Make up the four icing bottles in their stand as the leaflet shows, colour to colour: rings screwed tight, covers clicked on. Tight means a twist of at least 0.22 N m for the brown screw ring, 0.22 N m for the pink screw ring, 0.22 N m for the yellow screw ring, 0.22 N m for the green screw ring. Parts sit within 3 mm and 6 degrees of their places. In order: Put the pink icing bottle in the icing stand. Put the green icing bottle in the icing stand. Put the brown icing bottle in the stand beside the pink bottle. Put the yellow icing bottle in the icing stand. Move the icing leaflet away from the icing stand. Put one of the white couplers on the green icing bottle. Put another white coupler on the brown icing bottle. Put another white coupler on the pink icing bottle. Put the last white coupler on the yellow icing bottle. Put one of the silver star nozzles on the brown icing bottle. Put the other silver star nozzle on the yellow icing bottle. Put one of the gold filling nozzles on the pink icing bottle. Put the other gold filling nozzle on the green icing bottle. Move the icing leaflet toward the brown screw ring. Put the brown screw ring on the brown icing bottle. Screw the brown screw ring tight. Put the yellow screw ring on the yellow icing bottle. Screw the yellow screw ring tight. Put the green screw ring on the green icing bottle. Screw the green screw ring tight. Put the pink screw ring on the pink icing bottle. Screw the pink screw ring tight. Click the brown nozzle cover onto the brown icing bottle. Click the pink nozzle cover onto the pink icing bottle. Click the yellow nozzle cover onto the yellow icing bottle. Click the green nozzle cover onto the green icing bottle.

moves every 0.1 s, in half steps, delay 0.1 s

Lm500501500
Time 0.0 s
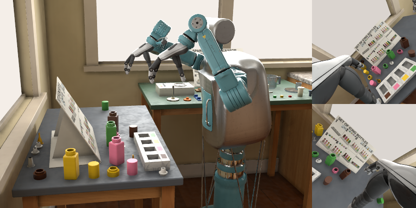C515 R478577667500600500401500489096t515488623i521606624m504606625e499554739 L507567574500600500599500511096t515512623i521394624m504394625e566578555

R501504514500498500500 L492508499500504500500t500494501i500506501m500506500
R504508533500494500500e500492544 L475522497500512500500t500489501i500511501m500512500e513502497
R507516559500490500500e505482579 L455540495500520500500t500489501i500512501m500512500e516504497
R510520582500488500500e513476605 L442552493500526500500t500488500i500512500m500512500
R513524595500486500500e516492615 L431564491500532500500t500488500i500511500m500512500
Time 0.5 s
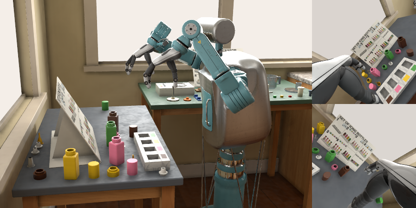C515 R479580679499600500402499482096t515488623i521606624m504606625e500551755 L499575573500600500600500498075t515499625i521409626m504408625e568579554

R513528602500484497500e516518618 L424568489500534500500t500497500i500501500m500501500
R512528604500484497500e522532619 L422570489500534503500t500487500i500507500m500505500
R512526604502484499500 L423570490500534503500t500496500i500504500
R511526602500484500500 L424570492500536500500t500493500i500505500m500504500
R511528602502484499500 L423570490500536500500t501483498i500511499m500508499
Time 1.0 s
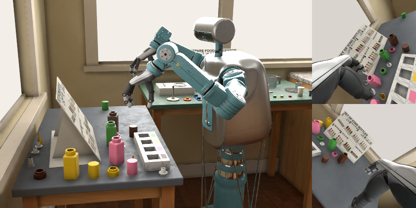C515 R483588707499600499405499468096t515488623i521606624m504606625e507559786 L478594571501600501594500465055t515487625i521418626m504416625e557586557

R510528605502484499500 L426570491498534501500t500502500i500499500m500501500
R510528605502484499500 L431570491498532501500
R510528605500484500500 L441564494498530501500i500494500
R512530606500484500500 L455558495498526501500
R513528605500484497500 L471546495498518501500
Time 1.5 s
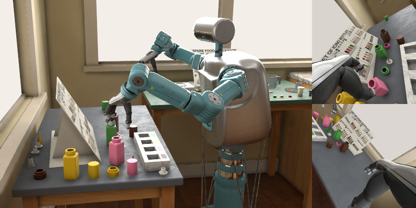C515 R486596735499600500412499453096t515488623i521606624m504606625e530573812 L461612569501600501580500440056t515489625i521417625m504418625e541591565

R513528602502484499500 L485536497498510501500
R511526596502486499500 L494524499498506501500
R510524585500486500500
R507518566500488500500
R505514550502492499500
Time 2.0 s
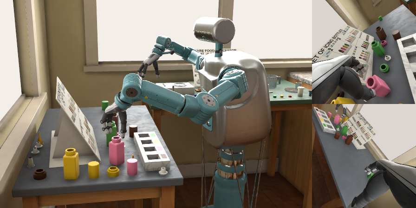C515 R489603760500600499419499441096t515488623i521606624m504606625e555579823 L459617569500600500576500435057t515489625i521417625m504418625e539593567

R504508530 L499500498
R500504513
hold
hold
L500502500
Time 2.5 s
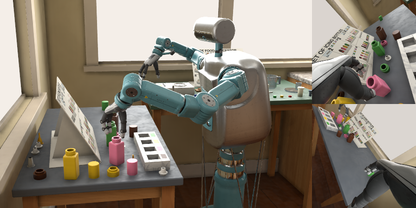C515 R489603763500600500419500441096t515488623i521606624m504606625e559579823 L459617568500600500576500435057t515489625i521417625m504418625e539593567

L500516500
L500532500500502500500
L500542500
L500542500500502500500
L500534500
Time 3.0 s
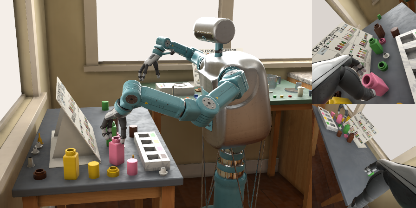C515 R489603763500600500419500441096t515488623i521606624m504606625e558579823 L459625568500600500576500435057t515489625i521417625m504418625e540596567

L500522500
L500510500
L501504502
hold
hold
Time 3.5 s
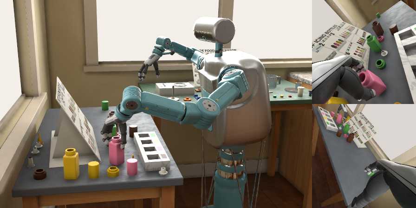C515 R489603763500600500419500441096t515488623i521606624m504606625e558579823 L459628569500600500575500434057t515489625i521417625m504418625e541598567

Lt500496500i500503500m500503500
L500502500t500494500i500505500m500505500
L500504500t500494500i500505500m500505500
L500504500t500495500i500505500m500505500
L500504500t500501500i500505500m500505500
Li500505500m500505500
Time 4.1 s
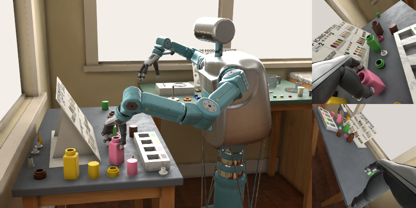C515 R489603763500600500419500441096t515488623i521606624m504606625e558579823 L459629569500600500575500434044t515483625i521424625m504425625e541598567

Li500505500m500505500
Li500505500m500505500
Li500505500m500501500
Lt500492499i500503499m500501499
L500498500t501481497i500508498m500504498
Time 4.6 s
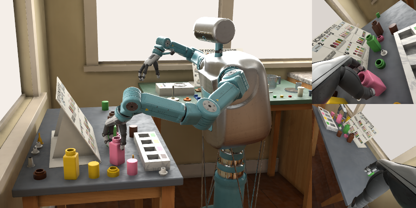C515 R489603763500600500419500441096t515488623i521606624m504606625e558579823 L459629569500600500575500434041t515486625i521430626m504429625e541598567

L500484500500502500500t502471494i499514496m500508498
L504466502500508500500t502472493i499517495m500509497
L519456508500518500500t502471493i499519495m500511497
L535454515500526500500
L549458519500530500500
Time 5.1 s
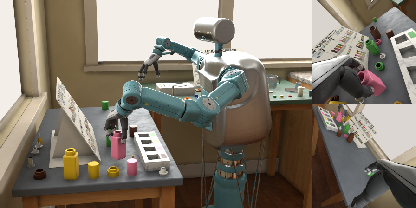C515 R489603763500600500419500441096t515488623i521606624m504606625e558579823 L463621570500600500567500426038t515483624i520430625m504430625e541595566

L557464523500534500500
L561470525502536499500
L563474526502536499500
L565476527502536499500
L567480526502534499500
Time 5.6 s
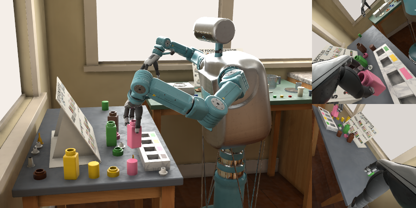C515 R489603763500600500419500441096t515488623i521606624m504606625e558579823 L479613577500600500540500408038t515483625i520430625m504430625e548595562

L560490523502532499500
L552502520502528499500
L535516515502520499500
L518528509500512500500
L505528503500506500500
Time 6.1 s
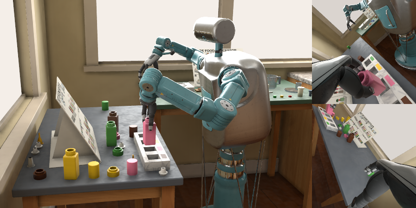C515 R489603763500600500419500441096t515488623i521606624m504606625e558579823 L491615581499600500519500402038t515483625i520430625m504430625e555597559

L502520499
L502510499
hold
hold
hold
L500500503500502500500
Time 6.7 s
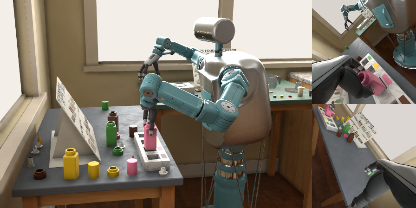C515 R489603763500600500419500441096t515488623i521606624m504606625e558579823 L491618581500600500518500402038t515483625i520430625m504430625e556598559

L499502506500504500500
L499504506
L500506503
L500508503
L498510501
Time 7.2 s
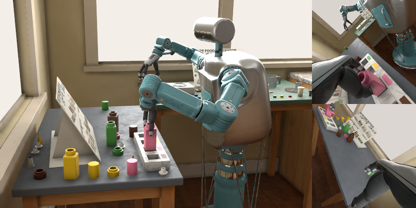C515 R489603763500600500419500441096t515488623i521606624m504606625e558579823 L491620582500600500516500401038t515483625i520430625m504430625e556598559

L500510500
L500510500
L500510500
L500510500
L500510500e505496496
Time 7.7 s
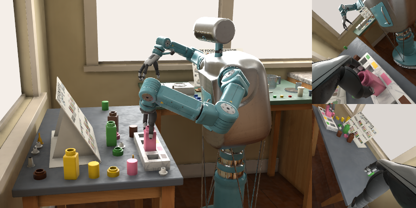C515 R489603763500600500419500441096t515488623i521606624m504606625e558579823 L491623582500600500516500401038t515483625i520430625m504430625e557599559

L500510500
L500510500
L500508500
L501506502
hold
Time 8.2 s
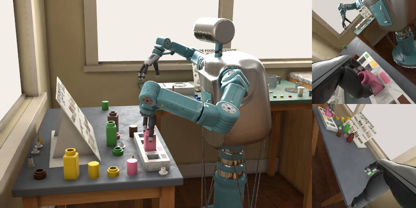C515 R489603763500600500419500441096t515488623i521606624m504606625e558579823 L491626582500600500516500401038t515483625i520430625m504430625e558599559

L500500500
hold
hold
L500500500500502500500t500485498i500509498m500505499
Lt500499500i500501500m500501500
L500502500500502500500t500501500i500499500m500499500
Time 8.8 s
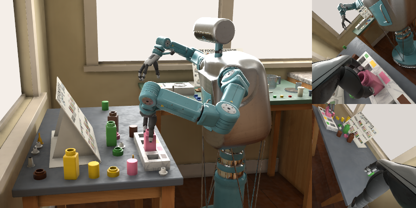C515 R489603763500600500419500441096t515488623i521606624m504606625e558579823 L491626582500600500515500401040t515485625i521429626m504429626e557599559

L500502500500504500500t500501500i500498500m500498500
L500500500t500501500i500498500m500498500
L500494500t500502500i500498500m500497500
L500478500t500507500i500491500m500491500
L500462500i500490500m500490500
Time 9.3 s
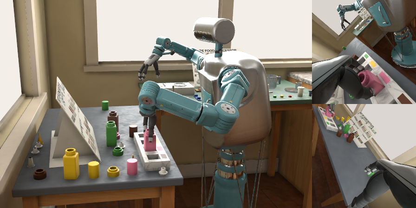C515 R489603763500600500419500441096t515488623i521606624m504606625e558579823 L491624582500600500514500401049t515488625i521424626m504424626e556599559

L500454500t500502500
L495454504
L483460514
L467470526t500499500
R500500500 L449482542e446484523
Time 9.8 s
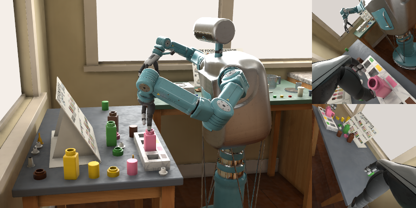C515 R489603763500600500419500441096t515488623i521606624m504606625e558579823 L487613585500600500514500401058t515490625i521417626m504417626e549596562

L435488553499498498500e438482532
L427492559500498500500t500499500e430486541
L424496562
L421500561
L419502563
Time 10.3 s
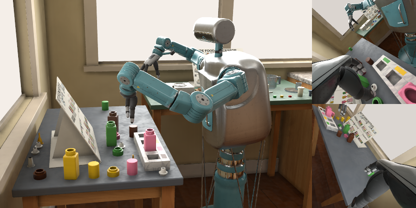C515 R489603763500600500419500441096t515488623i521606624m504606625e558579823 L468611601501600500515500401057t515489625i521417626m504417626e531592574

L424504562
L430508557
L442516547498498501500
L455522537
L472524520
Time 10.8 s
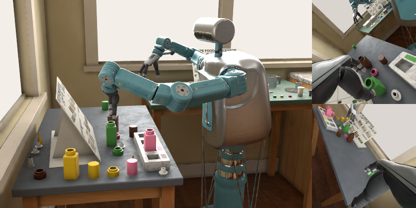C515 R489603763500600500419500441096t515488623i521606624m504606625e558579823 L450615615501600500515500401057t515489625i521417626m504417626e517587590

L486524509
L496516501
hold
L500500500
hold
L500502500
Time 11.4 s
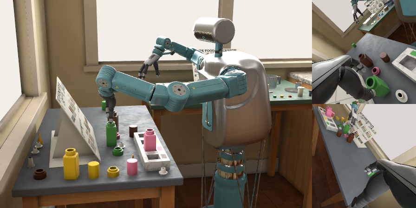C515 R489603763500600500419500441096t515488623i521606624m504606625e558579823 L449618616500600500515500401057t515489625i521417626m504417626e516588592

L500516500
L497532500
L497540500
L500542500501498502500
L500534500
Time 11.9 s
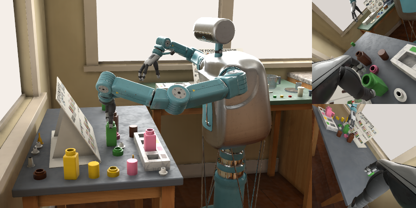C515 R489603763500600500419500441096t515488623i521606624m504606625e558579823 L448625616500600500516500401057t515489625i521417626m504417626e517593591

L500524500500500500500
hold
hold
hold
L500502500t500498500i501502500m501503500
Lt500496500i501504500m501505500
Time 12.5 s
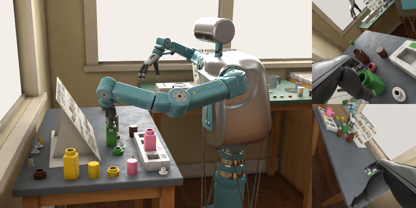C515 R489603763500600500419500441096t515488623i521606624m504606625e558579823 L448629616500600500516500401057t515489625i521417626m504417626e517595591

L500502500i500504500m500506500
L502502499t500496500i500505500m500506500
Lt500496500i500505500m500506500
L500502500t500496500i500506500m500506500
Lt500500499i500506500m500506500
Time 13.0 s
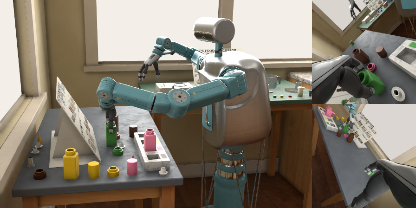C515 R489603763500600500419500441096t515488623i521606624m504606625e558579823 L448629616500600500516500401043t515484625i521425626m504427626e517595591

Li500506500m500501500
Lt500501500i500506500
Lt501488499i500506499m500504499
L500498500t502477496i499511497m500508497
L502482499t502469493i499516495m500510497
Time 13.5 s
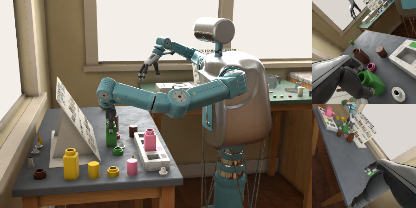C515 R489603763500600500419500441096t515488623i521606624m504606625e558579823 L448629616500600500516500401039t515484624i521430626m504429626e517595591

L506464501
L525454503t502470493i500518495m500511497
L548452505500498500500e532504454
L572454509e548512438
L590456512502498499500
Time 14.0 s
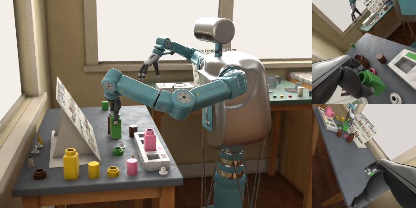C515 R489603763500600500419500441096t515488623i521606624m504606625e558579823 L458618617499600500517500401038t515483625i522430626m504429626e524595582

L595462513
L593470510
L582482509
L568496507502498499500
L545514505
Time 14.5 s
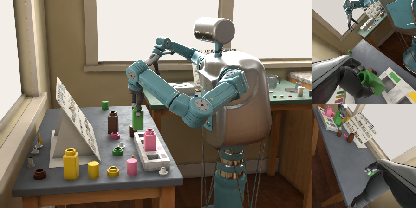C515 R489603763500600500419500441096t515488623i521606624m504606625e558579823 L482613620499600500519500402038t515483625i522430626m504429626e538599570

L523528502
L508528501
L503522500
L500510500
hold
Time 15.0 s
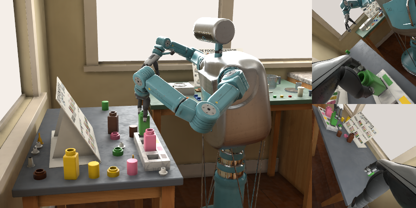C515 R489603763500600500419500441096t515488623i521606624m504606625e558579823 L484618620500600500518501402038t515483625i522430626m504429626e542602568

hold
hold
L501500502500502500500
L500502503500504500500
L500504503
L498508501
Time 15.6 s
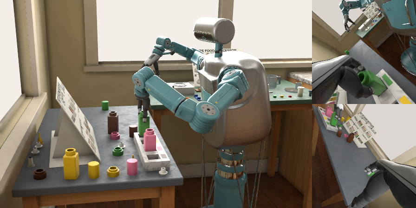C515 R489603763500600500419500441096t515488623i521606624m504606625e558579823 L484619620500600501517501401038t515483625i522430626m504429626e541602568

L500510500
L500510500
L500508500
L500510500
L500510500
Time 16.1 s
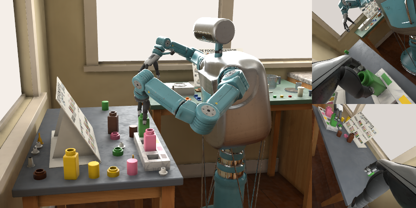C515 R489603763500600500419500441096t515488623i521606624m504606625e558579823 L484622620500600501517501401038t515483625i522430626m504429626e542603568

L500510500
L500510500
L500510500
L502510499
L502510499
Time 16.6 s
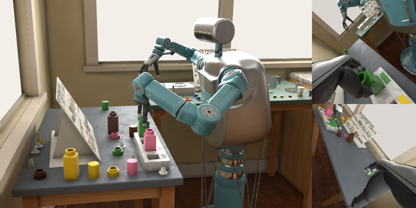C515 R489603763500600500419500441096t515488623i521606624m504606625e558579823 L484625620500600501517501401038t515483625i522430626m504429626e543605568

L500508500
hold
L500500500
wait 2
L500500500500502500500t501485497i499509497m501506498
L500500500500504500500t499500500i500501500m500501500
Lt500501500i500499500m500499500
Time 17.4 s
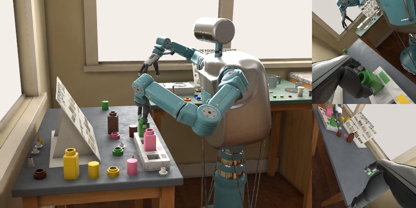C515 R489603763500600500419500441096t515488623i521606624m504606625e558579823 L484626620500600500516501401039t515483625i521429625m504429626e543605568

L500500500500502500500t500501500i500499500m500498500
Lt500501500i500498500m500498500
L500494500t500502500i500498500m500497500
L500476500t500507500i500490500m500491500
L500458500t500506500i500490500m500490500e489476499
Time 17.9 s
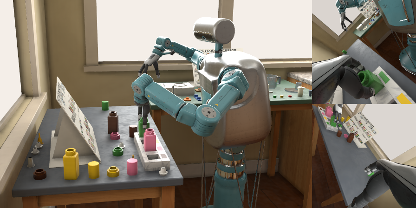C515 R489603763500600500419500441096t515488623i521606624m504606625e558579823 L484625620500600500514500401046t515486625i522426626m504425626e542604568

L498450504500494500500t500502499m500493499
L492450509500486500500
L475460523500472500500t500499500
L456472538500458500500
L439484552500444500500
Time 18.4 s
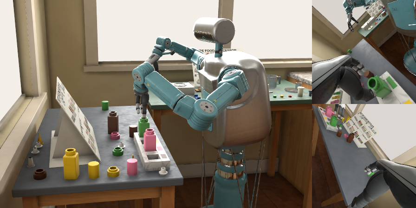C515 R489603763500600500419500441096t515488623i521606624m504606625e558579823 L480613624500600500530500404058t515490624i522417626m504417625e537599570

L428490561500434500500
L423494567500430500500i500501500
L422500569500430500500
L423506567500430503500
L424508564500432503500
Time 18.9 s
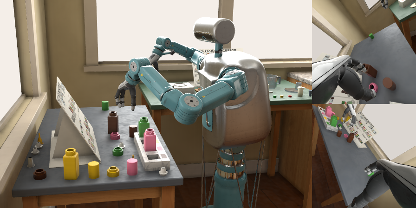C515 R489603763500600500419500441096t515488623i521606624m504606625e558579823 L460611641501600500579499439058t515490624i522417626m504417625e523596583

L433514557500440503500
L447522548498448501500
L467528529498462501500
L484526515500478503500
L495518504501490502500
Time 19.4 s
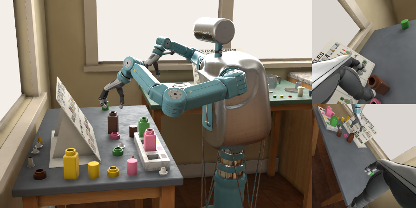C515 R489603763500600500419500441096t515488623i521606624m504606625e558579823 L447616653501600500598499481057t515490624i522418626m504417625e514596597

hold
L500502500
hold
L500504500
L500518500498494501500
L502532499498490501500
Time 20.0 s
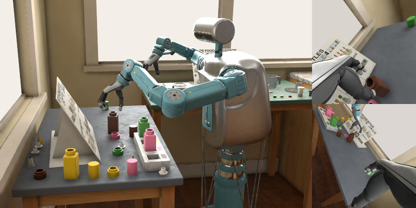C515 R489603763500600500419500441096t515488623i521606624m504606625e558579823 L446619653500600500599500485057t515490624i522418626m504417625e515597598

L503540500500490500500
L502542499500492500500
L500534500
L500522500
L500510500
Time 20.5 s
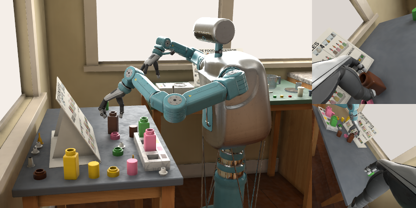C515 R489603763500600500419500441096t515488623i521606624m504606625e558579823 L447628653500600500600500491057t515490624i522418626m504417625e516602597

hold
hold
L500502500t500497500i500502500m500503500
Lt500495500i500504500m500505500
L500504500i500504500m500505500
Lt500496500i500505500m500505500
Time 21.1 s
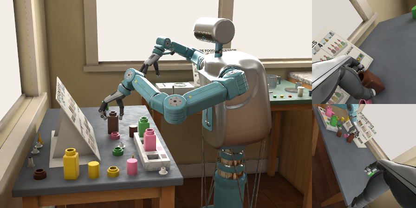C515 R489603763500600500419500441096t515488623i521606624m504606625e558579823 L447629653500600500600500491051t515486625i522420626m504420625e516603597

L498504501t500496500i500506500m500505500
Lt500496500i500506500m500505500
L500502500t500496500i500506500m500505500
Lt500501500i500502500m500502500e500494497
Lt500490498i499507498m500502499
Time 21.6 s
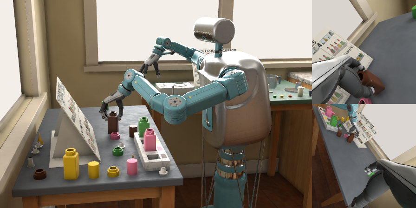C515 R489603763500600500419500441096t515488623i521606624m504606625e558579823 L446629653500600500600500491042t515484625i522427626m504427625e516603597

Lt501479495i499513496m500505498
L500498500t502471493i499518495m500508498
L500478500m500508498
L502456499500498500500i499519495m501510498
L505438491500496500500
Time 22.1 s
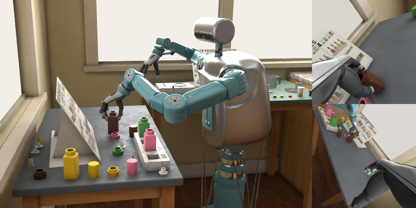C515 R489603763500600500419500441096t515488623i521606624m504606625e558579823 L446627653500600500600500491038t515481624i521428625m504427625e515600597

L511430478500496500500
L518430462500496500500
L529440450500494500500
L535452435500494500500
L541460423500494500500e533482440
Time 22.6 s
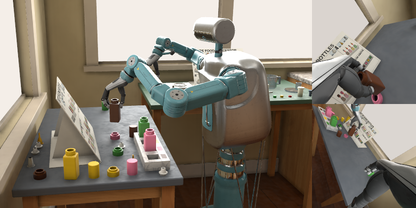C515 R489603763500600500419500441096t515488623i521606624m504606625e558579823 L451610644500600500600500496038t515481624i521429625m505428625e518594590

L544468415500494500500e544486434
L547472408500494500500e553488432
L548476407499494498500e556492436
L548478407499492498500
L548480407499492498500
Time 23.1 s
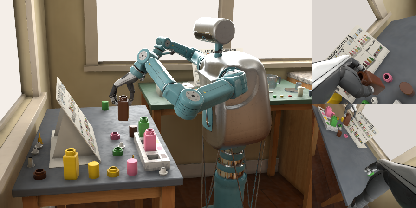C515 R489603763500600500419500441096t515488623i521606624m504606625e558579823 L464602620499600500600501501038t515481624i521429625m505428625e532591572

L550482406500494497500
L548480407502494499500
L547478405500492500500
L548478407499492498500
L549480408499494498500
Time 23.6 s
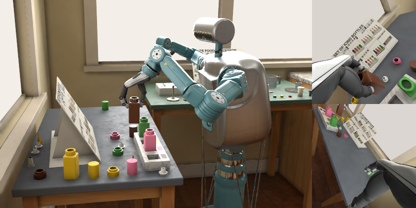C515 R489603763500600500419500441096t515488623i521606624m504606625e558579823 L477597594499600500600501508038t515481624i521429625m505428625e552588559

L546486414500494500500t503472492m500509497
L544494421500494500500
L539506430499494498500
L534516437
L529532443500496500500
